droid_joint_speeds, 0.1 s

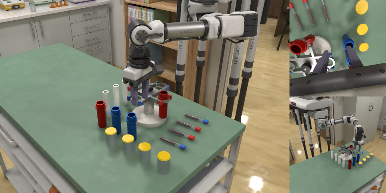R joints -52 103 89 93 77 90 49, 780 42 156, 0 0 -100, 100 0 0, 46. Torso joints 687. Base. Camera 1400 506 608, -71 -50 -50, -58 81 0

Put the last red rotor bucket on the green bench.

[-0.60, 0.08, -0.20, 0.77, -0.12, -0.02, -0.19, 0.58, 0.000, 0.000, 0.000, 0.00]
